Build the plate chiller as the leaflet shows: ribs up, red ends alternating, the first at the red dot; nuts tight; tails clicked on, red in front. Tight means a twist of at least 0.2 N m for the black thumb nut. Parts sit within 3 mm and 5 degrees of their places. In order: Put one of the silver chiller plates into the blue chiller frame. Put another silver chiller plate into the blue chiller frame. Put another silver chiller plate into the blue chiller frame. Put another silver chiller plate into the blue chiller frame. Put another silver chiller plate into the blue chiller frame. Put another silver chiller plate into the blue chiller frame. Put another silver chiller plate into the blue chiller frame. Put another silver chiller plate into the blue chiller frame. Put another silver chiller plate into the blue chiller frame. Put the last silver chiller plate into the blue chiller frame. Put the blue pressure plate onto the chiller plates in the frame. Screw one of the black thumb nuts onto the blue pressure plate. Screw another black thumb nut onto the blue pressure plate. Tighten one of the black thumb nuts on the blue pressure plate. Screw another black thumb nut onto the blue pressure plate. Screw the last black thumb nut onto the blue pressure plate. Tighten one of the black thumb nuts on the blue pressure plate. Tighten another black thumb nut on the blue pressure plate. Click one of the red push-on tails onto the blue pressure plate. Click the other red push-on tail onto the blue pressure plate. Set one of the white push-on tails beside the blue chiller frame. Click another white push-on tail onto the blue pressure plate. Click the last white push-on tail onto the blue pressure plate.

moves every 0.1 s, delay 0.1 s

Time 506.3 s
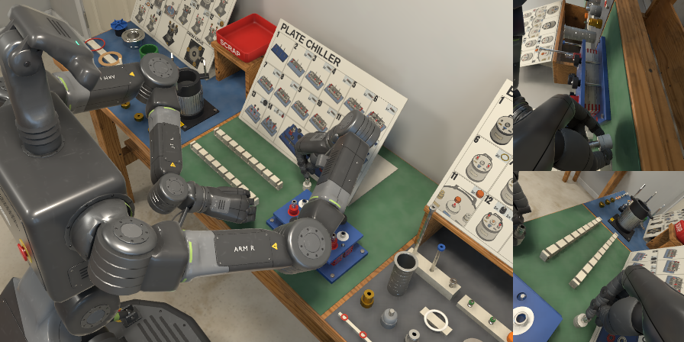C548 R531756483499600500423499564000t515560616i522544623m505541620r490543556l478542551e519718403 L494765458536572559409513540007t516469625i516438626m507456568r490458561l478459554e441710515

L500501497513506500500
L501501498510505500500
L501502498507504500500e502504495
L499503499504502500500
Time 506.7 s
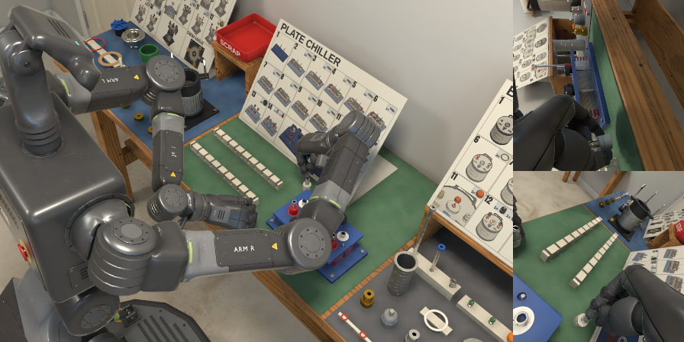C548 R532756483499600500423499564000t515560616i522544623m505541620r490543556l478542551e519718403 L495765457541563566413506549007t516469625i516438626m507456568r490458561l478459554e444709511

L498505499e495512500
L498504499501500500500e496510500
L499503500
hold
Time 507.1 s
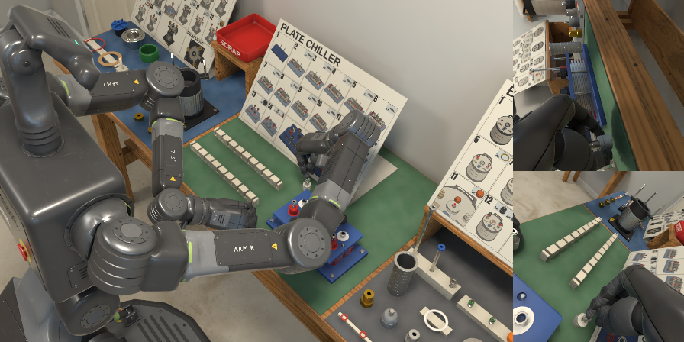C548 R531756483499600500423499564000t515560616i522544623m505541620r490543556l478542551e519718403 L495767457541561567413505549007t516469625i516438626m507456568r490458561l478459554e443713511

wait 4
L498499501
hold
hold
hold
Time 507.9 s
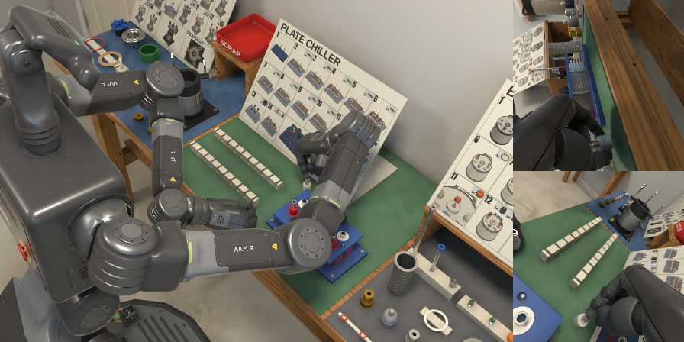C548 R531756483499600500423499564000t515560616i522544623m505541620r490543556l478542551e519718403 L495767457541562567413505549007t516469625i516438626m507456568r490458561l478459554e443713511

L499500500
L499502500e496506502
L499503500e494511502
L498503501e493512503
L498502500e495509502
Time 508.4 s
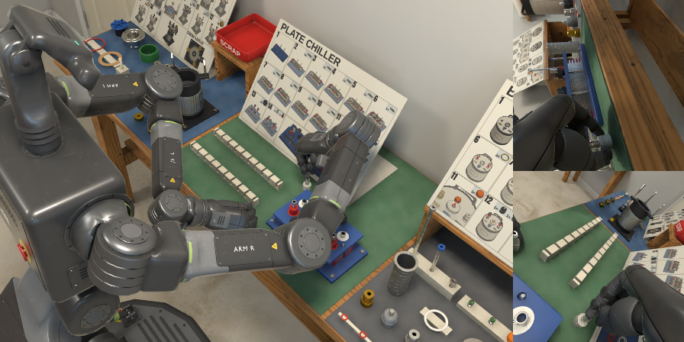C548 R531756483499600500423499564000t514560616i522544623m505541620r490543556l478542551e519718403 L494769458541562567413505549007t516469625i516438626m507456568r490458561l478459554e441717512

L499501500
hold
L498501499
hold
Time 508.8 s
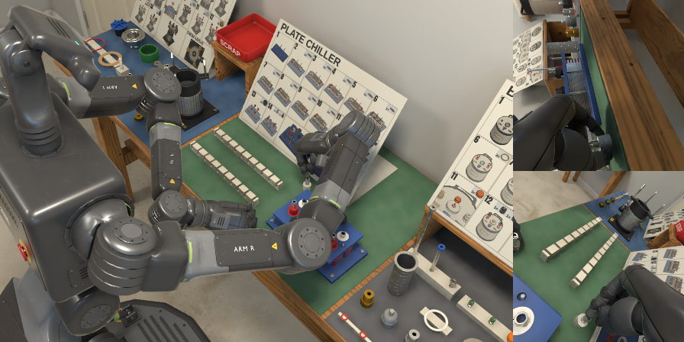C548 R531756483499600500423499564000t515560616i522544623m505541620r490543556l478542551e519718403 L494769457541561567413505549007t516469625i516438626m507456568r490458561l478459554e440718512

hold
L499499500t502495499i500505499
hold
hold
hold
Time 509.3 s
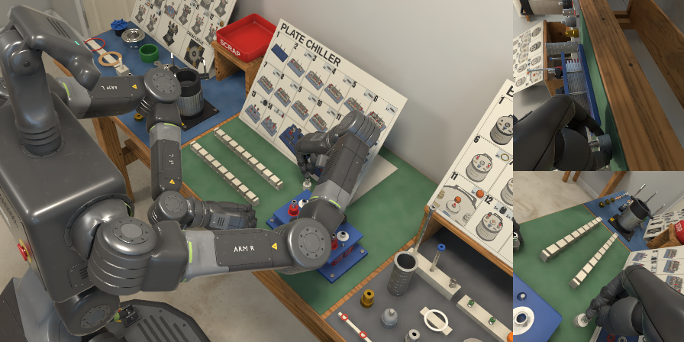C548 R531756483499600500423499564000t515560616i522544623m505541620r490543556l478542551e519718403 L494769457541562567413505549007t516469625i515438626m507456568r490458561l478459554e440718511

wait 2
Rt502498501i499498498m500502500 Lt501497499i500503499
Rt501486505i501508501m501511503r500500503l501499503 Lt500499500i500501500
Rt501472508i502519503m501520505r500497505l501498507 Lt500501500i500499500
Rt501465509i503525504m500524505r500499507l500498505 Lt500502500i500498500
Ri502521503m501529507r500499504l500499503 Lt500502500i500498500
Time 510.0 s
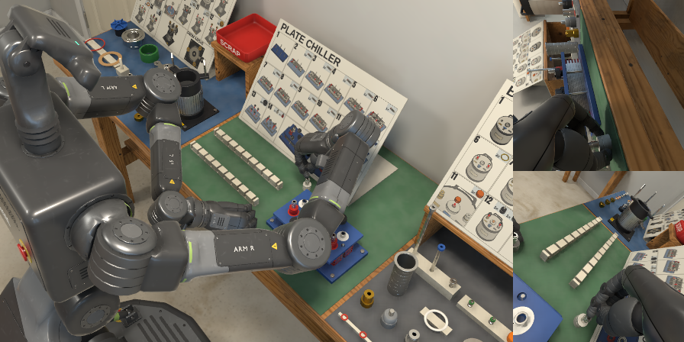C548 R531756483499600500423499564000t515560615i522546621m505543617r490541561l479540556e519718403 L494769457541562567413505549009t515470625i515437626m507456568r490458561l478459554e440718512

Rr500500502l500500502 Lt500503500i499497500
Ri503521505r500500502l500500502 Lt500507500i499493500m500500502r500501502l500500501
Rm501524509 Lt500508500i500491500r500500502l500500502
Ri503522507r500500502l500500502 Lr500500502
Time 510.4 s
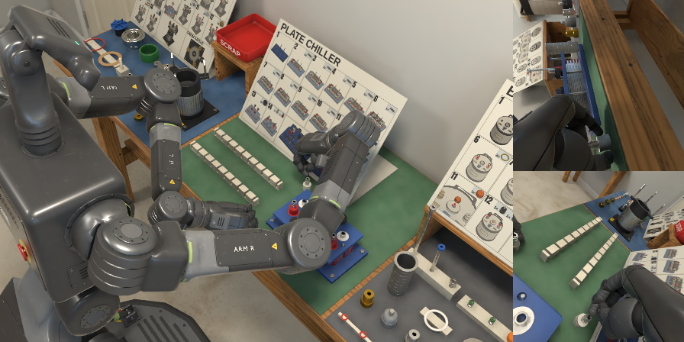C548 R531756483499600500423499564000t515560614i522547618m505546614r490541564l479539558e519718403 L494769457541562567413505549018t515476625i515431626m507456570r490459562l478459555e440718511

Rr500500502 Lm499500502r500500502l500500502
Rm501522509 Lm499501504r500500502
Rm501521509r500499501 Ll500500502
Rr500499501 Lm500500502r500500502
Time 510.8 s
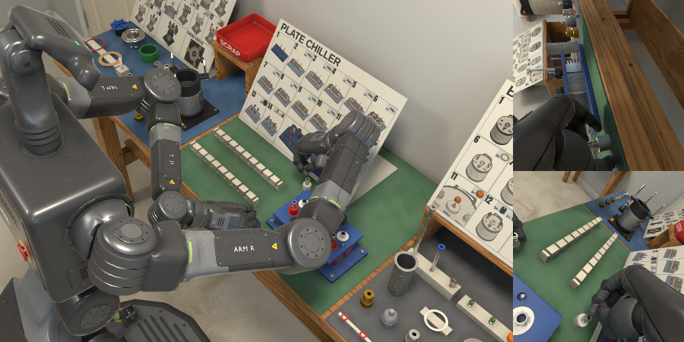C548 R531756483499600500423499564000t515559614i522547618m505547614r490541566l479539560e519718403 L494769457541562567413505549023t515479625i515426626m506457573r490459564l478460558e440718511

Rm501519509 Lm500500501
Rm501521510 Lr500501502l501501502
Rm501519509 Lm500500501r500501501
Rm501521510 Ll501501501
hold
hold
hold
Rm501519509
hold
Rm501521510
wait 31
L498496498
L495488494
L493481490
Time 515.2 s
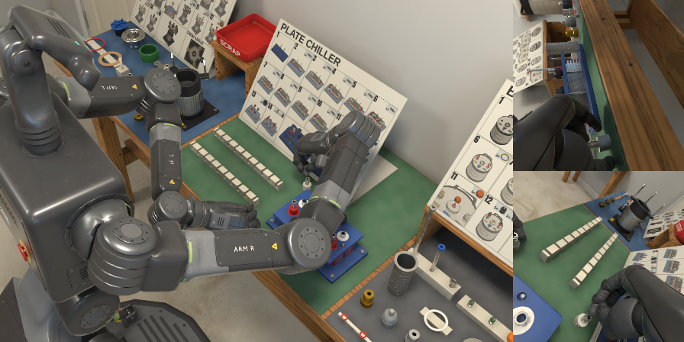C548 R531756483499600500423499564000t515559614i522547618m505547614r490540566l479539560e519718403 L494769457541562567413505549023t515480625i515426626m506457574r490460566l479461560e441718511

L492477488
L492474488
L492467490500500500500e509488495
L490464497497500502500e504484504
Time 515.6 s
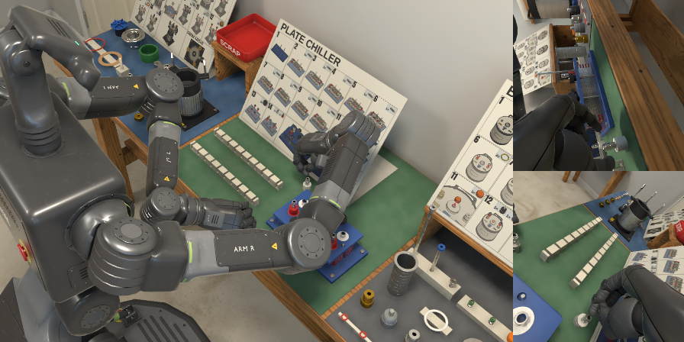C548 R531756483499600500423499564000t515559614i522547618m505547614r490540566l479539560e519718403 L491759452541562567413505549023t515480625i515426626m506457574r490460566l479461560e444715509

L484470512492500505500
L478481526487500508500
L475492535484500510500
L475498536483500511500
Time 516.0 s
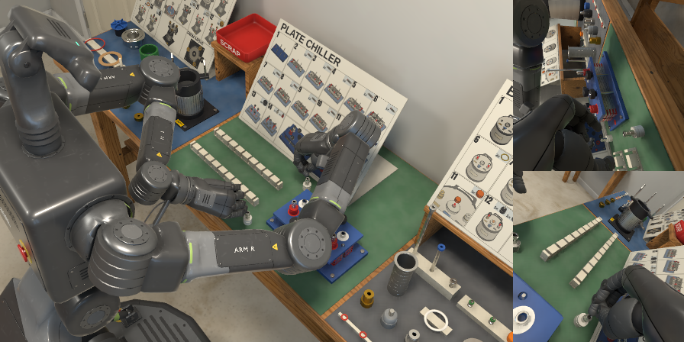C548 R532756483499600500423499564000t515559614i522547618m505547614r490540566l479539560e519718403 L484749458536573558413504549023t515480625i515426626m506457574r490460566l479461560e434711523

L477500536483500511500e443491547
L478500534484501511500e440486542
L478499535484501511500e436484536
L478499533484500510500e436485528
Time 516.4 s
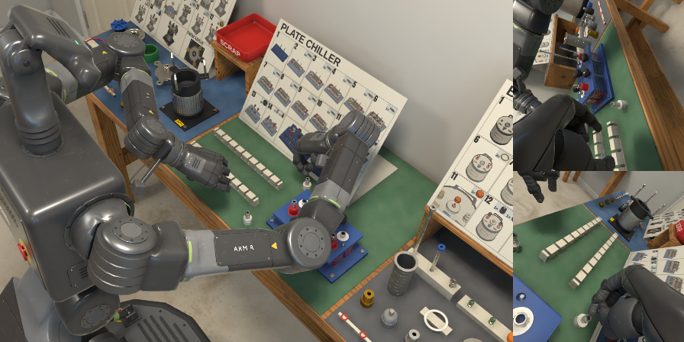C548 R531756483499600500423499564000t515559614i522547618m505547614r490540566l479539560e519717403 L474750472523590538413502549023t515480625i515426626m506457574r490460566l479461560e409706540

L480500530485500509500
L484500524488500507500
L489500516492500505500
L494500510495500503500
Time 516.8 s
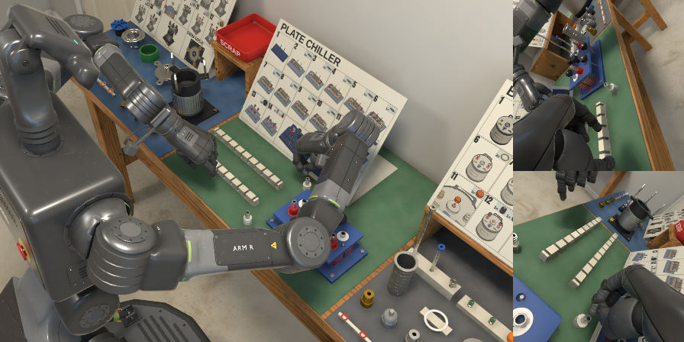C548 R531756484499600500423500564000t515559614i522547618m505547614r490540566l479539560e519717403 L466750483512597520413501549023t515480625i515426626m506457574r490460566l479461560e389702546

L497500505498500502500
L498500501499500501500
L498499500
hold
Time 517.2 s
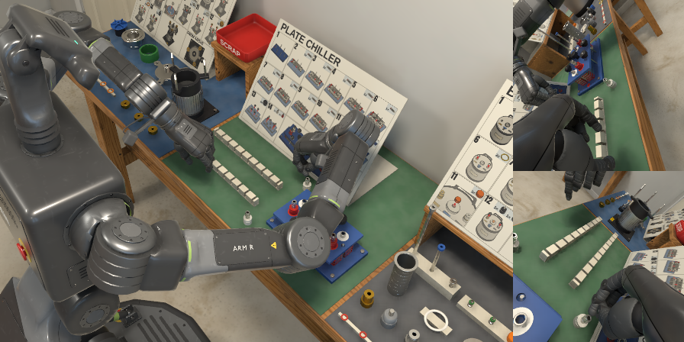C548 R531756484499600500423500564000t515559614i522547618m505547614r490540566l479539560e519717403 L465751485510598516413501549023t515480625i515426626m506457574r490460566l479461560e386701547

hold
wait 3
L500499498
L501500498
hold
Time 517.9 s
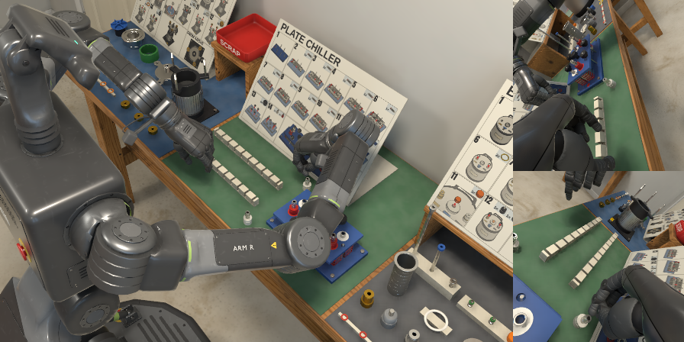C548 R531756484499600500423500564000t515559614i522547618m505547614r490540566l479539560e519717403 L465751485510598516413501549023t515480625i515426626m506457574r490460566l479461560e387701547

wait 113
Rt500469510i502521507m501519511
Rt500467511i503520507m501517510
Rt500462511i502525507m501520510
Rt500462511i503526507m501529511
Rt499453510i502534507m501534511
Rt499453511i504539507m501540511
Rt498443511i504545508m501544512
Rt499444513i503550509m501550513
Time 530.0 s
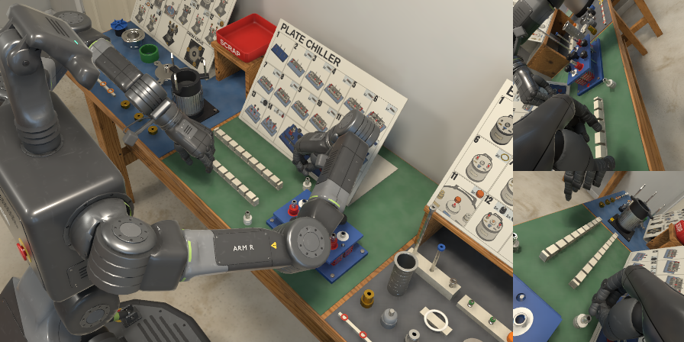C548 R531756484499600500423500564000t515559613i522547617m505549612r490540566l479539560e519717403 L465751485510598516413501549023t515480625i515426626m506457574r490460566l479461560e387701547

Rt499439512
Rt499443512i503545508
Rt501472498i499514497m501516499
hold
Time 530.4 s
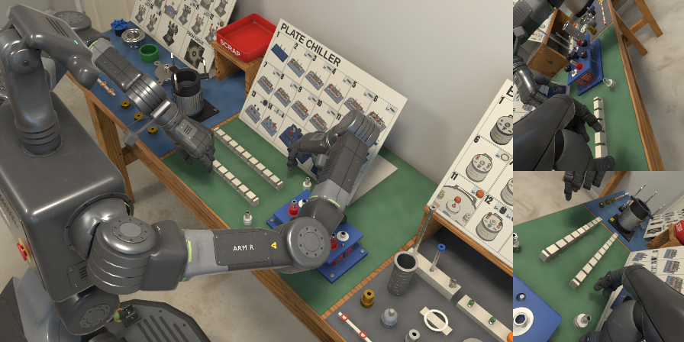C548 R531756484499600500423500564077t514503626i525594627m506597626r490540566l479539560e519717403 L465751485510598516413501549023t515480625i515426626m506457574r490460566l479461560e387701547

Ri499505499
hold
hold
hold
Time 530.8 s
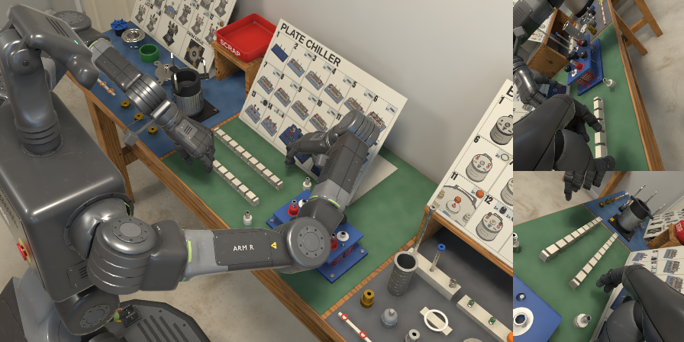C548 R531756484499600500423500564090t515494624i524599625m506599625r490540566l479539560e519717403 L465751485510598516413501549023t515480625i515426626m506457574r490460566l479461560e387701547

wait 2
R500508501t500504500i500497500m500496500
R501516503500499499500t500510500i500491500m500490500
R501521503t500513500i500488500m500487500
R500519501t500512500i500489500m500488500
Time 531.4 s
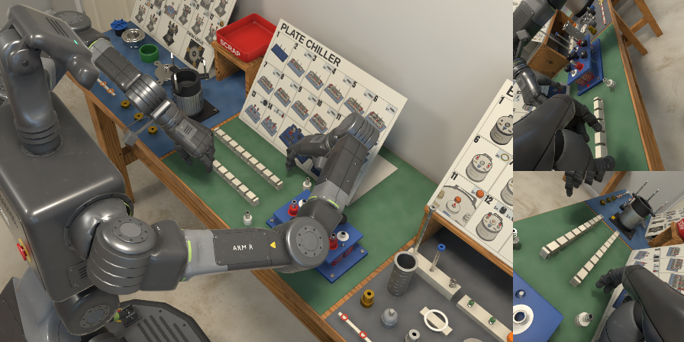C548 R532761485500600500423500564078t515501624i524593626m506593625r490540566l479539560e517719405 L465751485510598516413501549023t515480625i515426626m506457574r490460566l479461560e387701547

R499517499t500512500i500489500m500488500
R500513498t500512500i500489500m500488500
R500508498t500511500i500489500m500488500
R500505498t500509500i500494500m500495500
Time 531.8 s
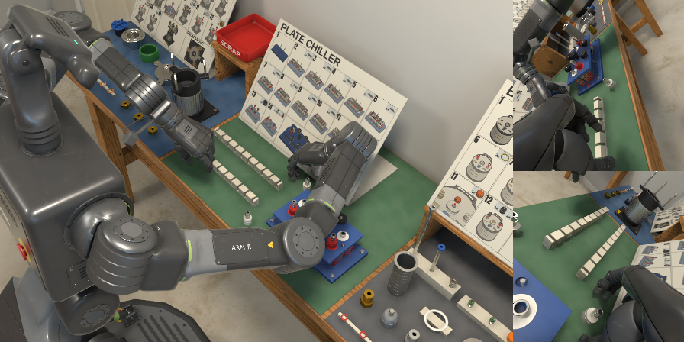C548 R532768485500600500423500564048t515515624i524579626m506578625r490540566l479539560e516721405 L465751485510598516413501549023t515480625i515426626m506457574r490460566l479461560e387701547

Rt500502500i500495500m500496500
Rt500502500i500496500
Rt500502500m500498500
Rt501513497i499493498m500494498r500500498l500500498
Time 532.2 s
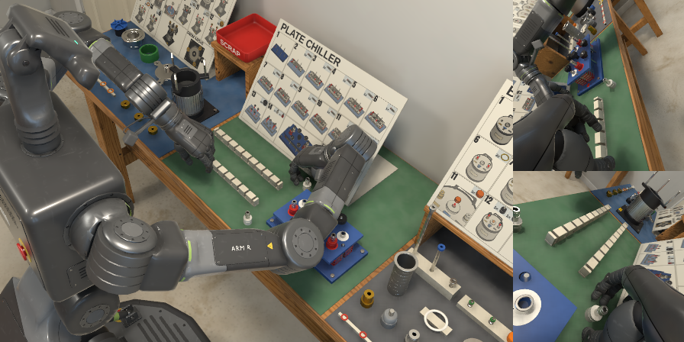C548 R532769484500600500423500564037t515520624i524572626m506572625r490540566l479539560e516721405 L465751485510598516413501549023t515480625i515426626m506457574r490460566l479461560e387701547

Rt500503500i500497500m500497500r499500500l500499500
Rt500503500i500495500m500496500
Rt499500501m500498501r500500501l500500501
Ri500496500m500496500
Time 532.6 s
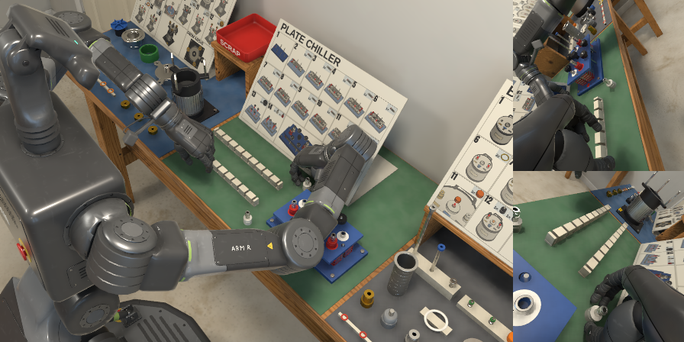C548 R532769484500600500423500564027t515526624i523567625m506568625r490540566l478539559e516721405 L465751485510598516413501549023t515480625i515426626m506457574r490460566l479461560e387701547

Rt500503500i500495500m500496500
Rt500504500m500496500
Ri500495500m500496500
Rt500503500i500495500m500496500
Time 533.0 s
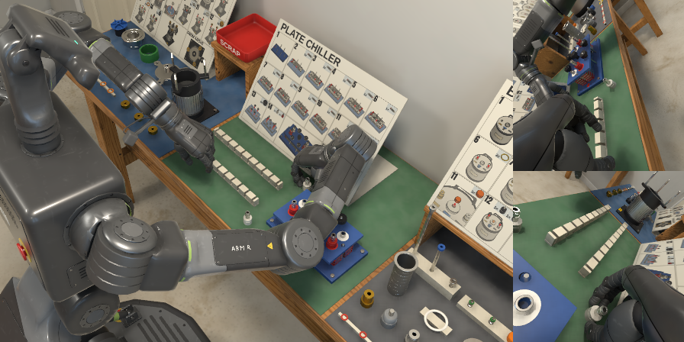C548 R532769484500600500423500564018t515530624i523562625m506563625r490540566l478539560e516721405 L465751485510598516413501549023t515480625i515426626m506457574r490460566l479461560e387701547

Rt500499500i500499500m500496500
Rm500496500
Rm500496500
Rt500503500i500497500m500500499
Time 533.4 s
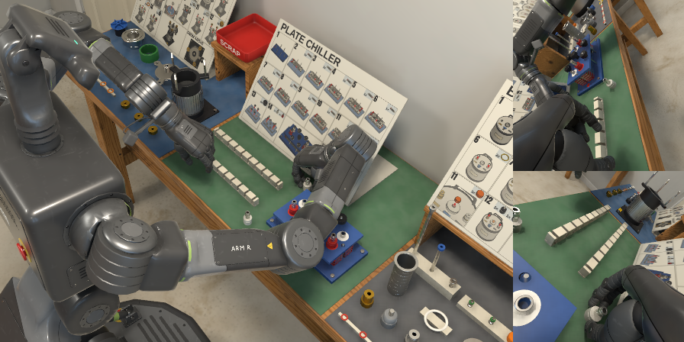C548 R532768484500600500423500564016t515529624i524561626m506559625r490540566l478539560e516721405 L465751485510598516413501549023t515480625i515426626m506457574r490460566l479461560e387701547

Rt501509498i499495499m500499499r500500498l501500499
Rt501510498r500500497l501500497
Rm500497499
Rt501510498i499494498m500496499r500500497
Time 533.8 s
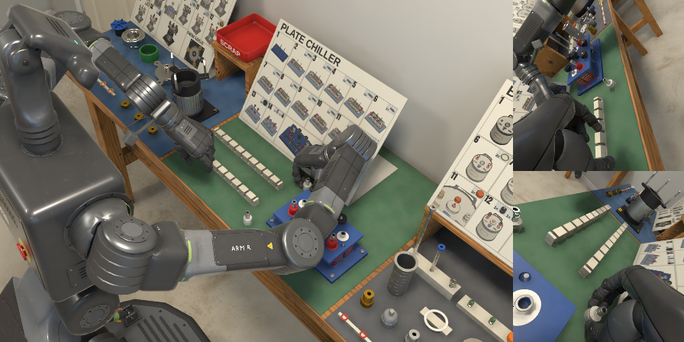C548 R532768484500600500423500564014t515531624i523560626m506559625r490540564l479539558e516721405 L465751485510598516413501549023t515480625i515426626m506457574r490460566l479461560e387701547

R499497499t501511497i499493497m500495498r500500497l501500498
R498487499500501500500l501501498
R498475496500503500500t501513496i499492497m500495498r500500497l501501498
R497466486500508500500i499492498l500500498
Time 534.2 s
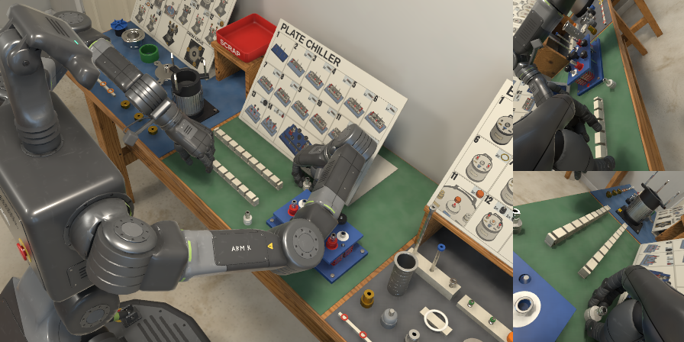C548 R532765484500600500424500564013t515531624i524560625m506558625r490540561l479540555e517720403 L465751485510598516413501549023t515480625i515426626m506457574r490460566l479461560e387701547

R497464475500514500500r500501497l500500498
R496466469501517501500m499494498l500500498
R496472469501518501500t501514496i498491497r500501498l500501498e508499454
R495483470500518501500t501516495i498490497m499493497
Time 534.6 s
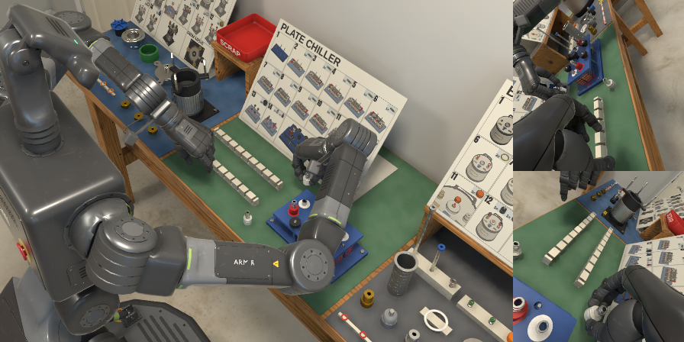C548 R530752474500600501438500578012t515532624i524560626m506558625r490541558l479540553e521721386 L465751484510598516413501549023t515480625i515426626m506457574r490460566l479461560e387701547

R495492471499518501500t501517495m500493497r499501499
R494497474500517501500r499501499l500501499
R495498478500514500500i498490496
R496500484500509500500
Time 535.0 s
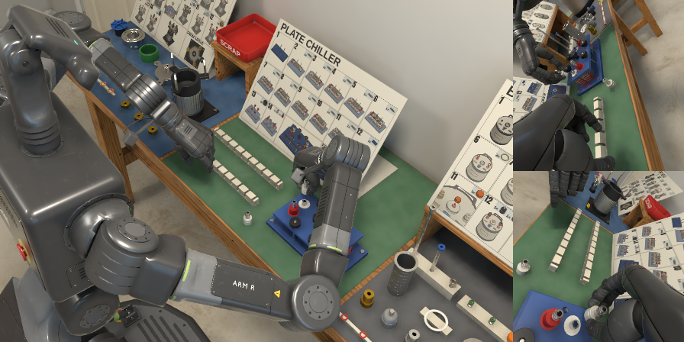C548 R528748463500600501459499591012t515532624i524559626m506558625r490542557l478541551e521722370 L465751485510598516413501549023t515480625i515426626m506457574r490460566l479461560e387701547

R498501490500505500500r500502499
R499503496500503501500 L499499500
R499503499
R499501500500500500500
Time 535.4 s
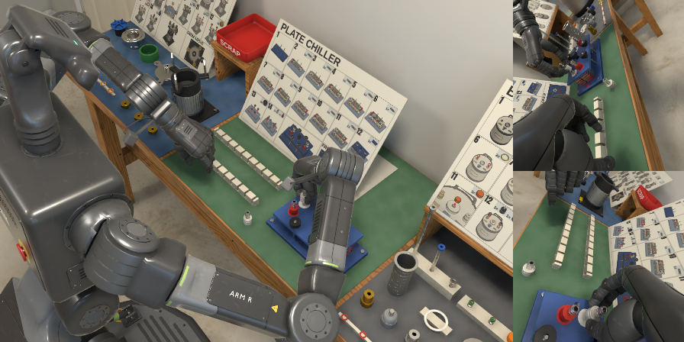C548 R528750460499600500466499594012t515532624i524559626m506558625r490543556l478542551e520722366 L465751484510598516413501549023t515480625i515426626m506457574r490460566l479461560e387701547

hold
hold
hold
R500500500
R500500501501500499500
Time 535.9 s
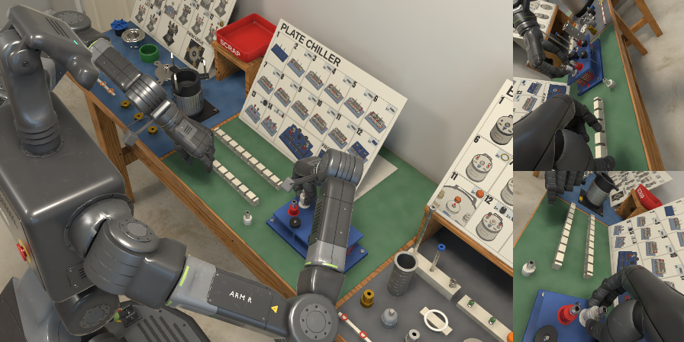C548 R528750460499600500466499594012t515532624i524559626m506558625r490543556l478542551e520722366 L465751484510598516413501549023t515480625i515426626m506457574r490460566l479461560e387701547

R500500501
R500499501501500500500
R500499500501500500500
hold
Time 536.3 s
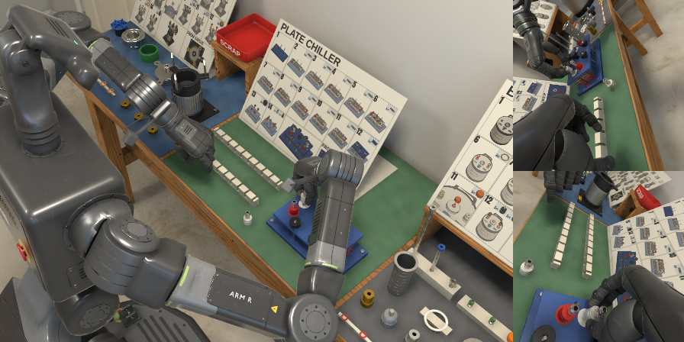C548 R528750460500600502466498594012t515532624i524559626m506558625r490543556l478542551e520723366 L465751485510598516413501549023t515480625i515426626m506457574r490460566l479461560e387701547

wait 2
R499500499
hold
R499501499
hold
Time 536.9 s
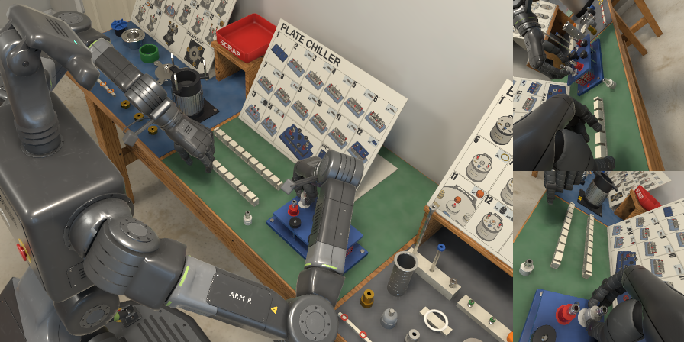C548 R528751460500600502466498594012t515532624i524559626m506558625r490543556l478542551e520723366 L465751485510598516413501549023t515480625i515426626m506457574r490460566l479461560e387701547

R499501499
hold
R499501500
R499501500
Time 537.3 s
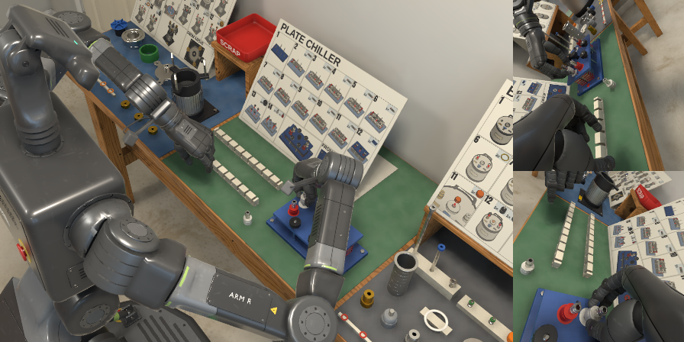C548 R528751460500600502466498594012t515532624i524559626m506558625r490543556l478542551e519723366 L465751484510598516413501549023t515480625i515426626m506457574r490460566l479461560e387701547

R499502499
R500502499
hold
hold
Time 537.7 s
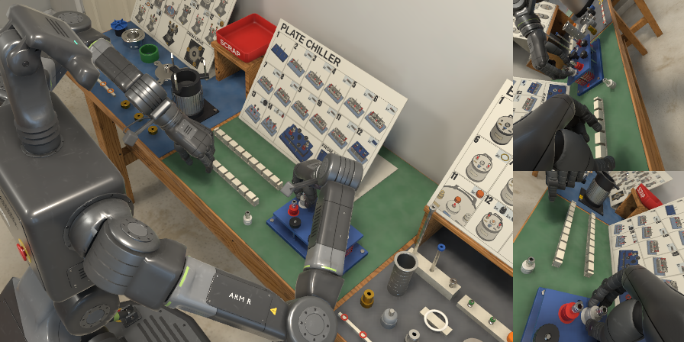C548 R528753460500600502466498594012t515532624i524559626m506558625r490543556l478542551e519724366 L465751485510598516413501549023t515480625i515426626m506457574r490460566l479461560e387701547

R499499500
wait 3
Rt503520493i498488496m500492496
R499500499t503521493m500491496
R499501499
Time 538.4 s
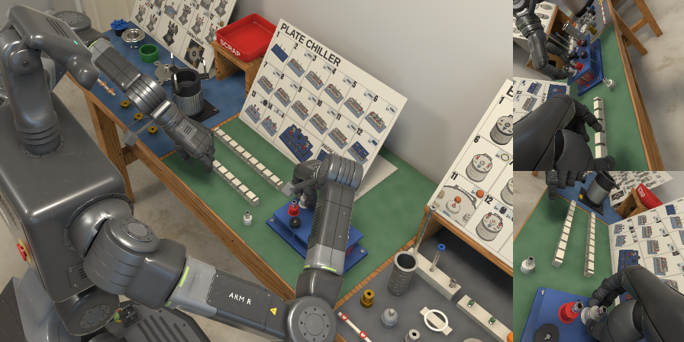C548 R528753460500600502466498594012t515532624i524559626m506558625r490543556l478542551e519724366 L465751484510598516413501549023t515480625i515426626m506457574r490460566l479461560e387701547

R499501500m499491496
R499502500
R499502499
R499502499
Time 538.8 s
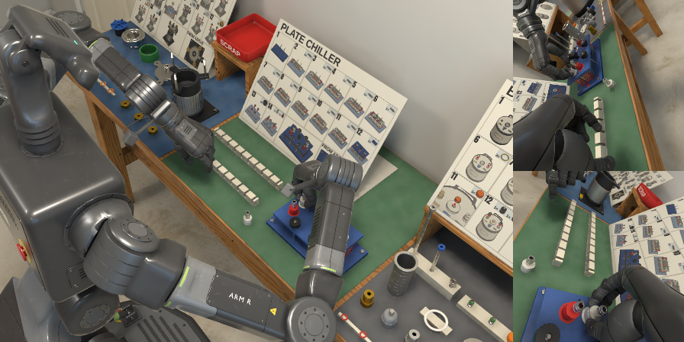C548 R528753460500600502466498594011t516532624i525559626m506558625r490543556l478542551e519724366 L465751484510598516413501549023t515480625i515426626m506457574r490460566l479461560e387701547

R499503499500500501500
R499503500
R499503500
hold
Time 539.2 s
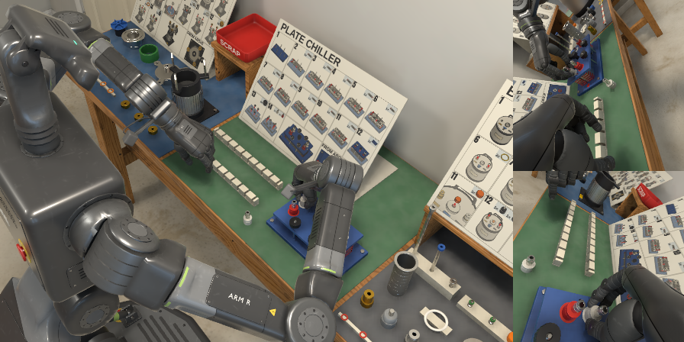C548 R528754460499600503466497594011t516532624i525558626m506558625r490543556l478542551e519724366 L465751484510598516413501549023t515480625i515426626m506457574r490460566l479461560e387701547

hold
R499502500
R499499500
R499497501
R498496501
R498495501
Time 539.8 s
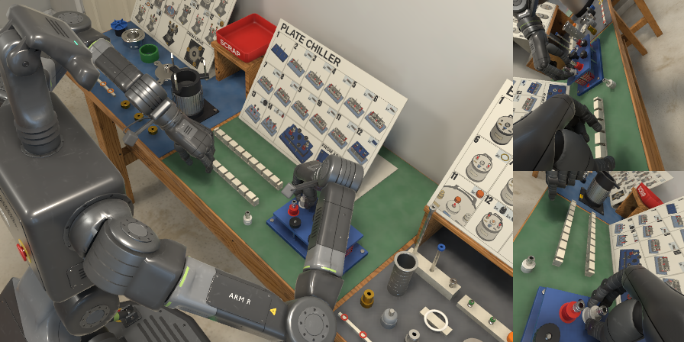C548 R528754460499600502466498594011t516532624i524558626m506557625r490543556l478542551e519724366 L465751484510598516413501549023t515480625i515426626m506457574r490460566l479461560e387701547

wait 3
R499497500t501511497i498494498m500496498
R499498500t501500500i500499500m500499500
Rt500499500i500501500m500501500
Rt500499500i500502500m500502500
R499499499t500499500i500502500m500503500
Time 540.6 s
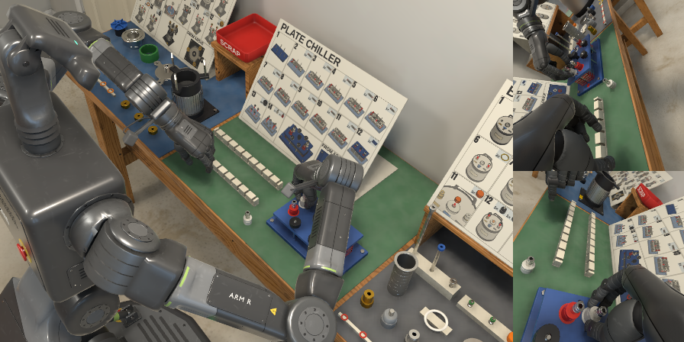C548 R528753460499600502466498594015t516529625i525559626m506559625r490543556l478542551e519724366 L465751484510598516413501549023t515480625i515426626m506457574r490460566l479461560e387701547

R499497499t500498500i500503500m500503500
R499486499t500492499i500509499m500509500r500498504l500499503
R497473500500499499500i499510500m500510500r500499503
R484464499500495499500t500495500i499508500r500498507l501498506
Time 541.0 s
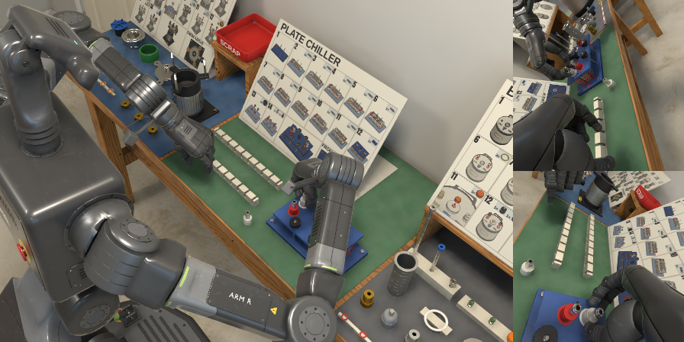C548 R528748460500600502465498594029t516523624i524567625m506567625r490542558l478541553e520722366 L465751485510598516413501549023t515480625i515426626m506457574r490460566l479461560e387701547

R469463498499491500500r500500504l501499504
R456474497499487500500m500502500r500500504l500500503
R449490497499485500500r500500502l500500502
R449510496499485500500r500500502
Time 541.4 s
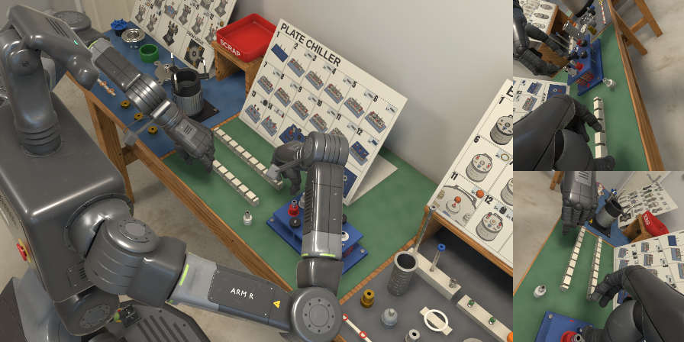C548 R512738459500600501450499587035t515522625i524571626m506571625r490542563l478540557e521720369 L465751485510598516413501549023t515480625i515426626m506457574r490460566l479461560e387701547

R455524496499487500500l501499502
R466533496499490501500r500499501
R475534497500492501500r500499501
R485527498r500499501
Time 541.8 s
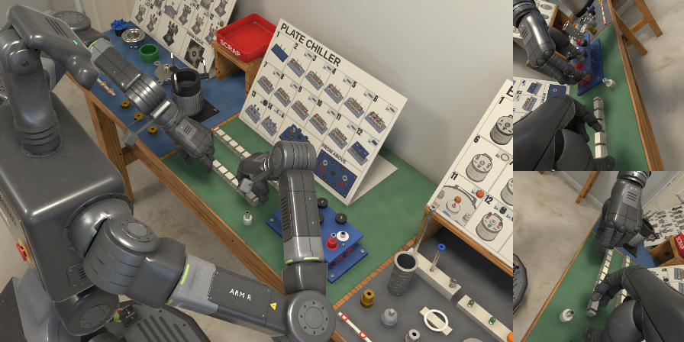C548 R497750458499600500437499578035t515522625i524571626m506572625r490541565l479539559e518727369 L465751485510598516413501549023t515480625i515426626m506457574r490460566l479461560e387701547

R492519499500498500500
R497510499
R499505499
hold
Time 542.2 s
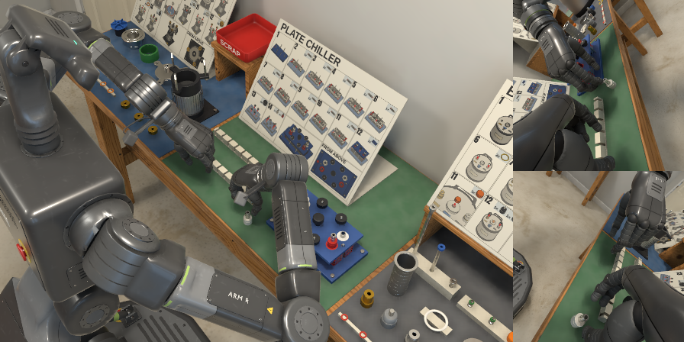C548 R495756458499600500436500577035t515522625i524571626m506572625r490540565l479539559e516729368 L465751485510598516413501549023t515480625i515426626m506457574r490460566l479461560e387701547

hold
R499499500
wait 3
R500509500500499500500
R499518500500499499500
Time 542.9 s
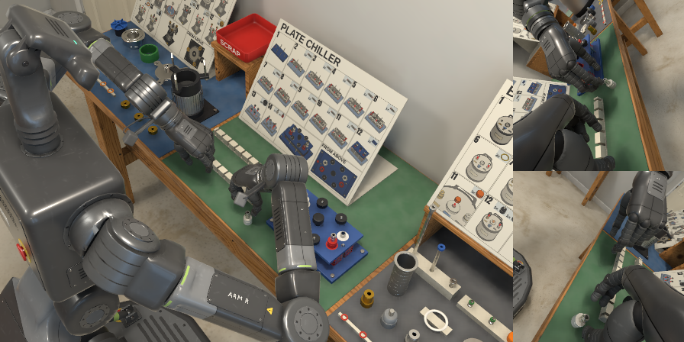C548 R495757458499600500436499576035t515522625i524571626m506572625r490540565l479539559e516730368 L465751485510598516413501549023t515480625i515426626m506457574r490460566l479461560e387701547

R499523500
R500520499
R500517499
R500514499
